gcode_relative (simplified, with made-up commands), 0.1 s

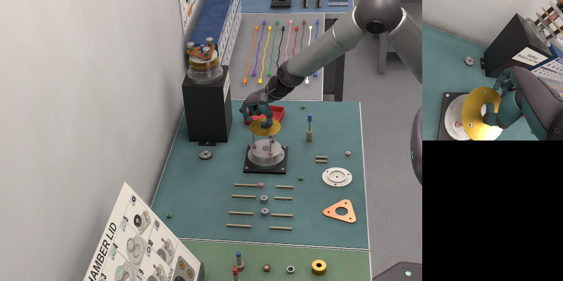R 599 -70 127, 1 1 -100, 91 -42 0, 18, tips 17 24 107, 17 69 108, 6 45 63, -10 43 56, -22 41 51. Base. Camera 308 1378 1180, 23 -77 -60, -97 -23 -8

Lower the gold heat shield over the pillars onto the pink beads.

G91 G1 X-0.2 Y0.0 Z-0.4 A0.0 B0.0 C0.0 S3.0
